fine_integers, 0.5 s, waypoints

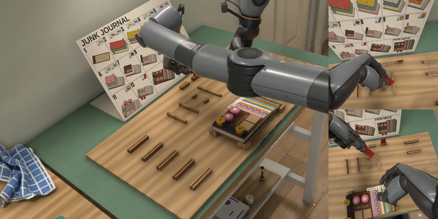R 526 -55 937, -24 69 -68, 51 -51 -69, 25, tips 17 26 124, 25 68 124, 6 68 125, -13 40 67. L 679 -33 927, -50 -41 -76, -82 -7 57, 0, tips 17 -40 123, 24 -54 124, 6 -52 125, -14 -43 57. Base. Camera 117 865 1581, 49 -63 -61, -84 -52 -14
52584,-5500,93651,-21984,-7527,41,2522,1697,2596,12396,2540,6757,12439,560,6779,12453,-1312,4044,6700,67895,-3337,92693,18933,-15450,-1790,0,1686,-3976,12333,2415,-5437,12437,560,-5222,12453,-1357,-4301,5666,0,0,0

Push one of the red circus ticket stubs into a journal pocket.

55632,-7253,95514,-19198,-1954,18,2371,1700,2730,12347,2537,6624,12438,560,6639,12452,-1316,4043,6710,63833,-1035,93474,17050,-9619,-2664,0,1767,-4676,12104,2410,-5025,12305,560,-4841,12296,-1349,-4310,5668,6,0,-3
